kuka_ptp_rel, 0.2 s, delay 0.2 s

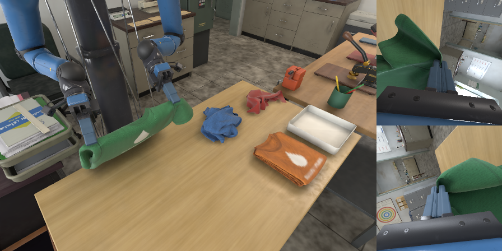R joints -7 -43 142 -30 -42 -56, 375 -256 232, 86 -23 -45, -44 12 -89, 3. L joints -57 -28 135 -47 -63 -39, 375 33 232, 88 -16 -45, 44 -8 89, 3. Torso joints 747. Base. Camera 850 -333 650, -56 50 -66, 66 75 0

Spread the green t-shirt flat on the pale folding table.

R: PTP_REL {A1 -0.07, A2 -0.24, A3 0.12, A4 -0.19, A5 0.13, A6 0.23}
R: GRIP(1.8)
L: PTP_REL {A1 -0.35, A2 -0.10, A3 0.12, A4 -0.27, A5 -0.22, A6 0.25}
L: GRIP(1.1)
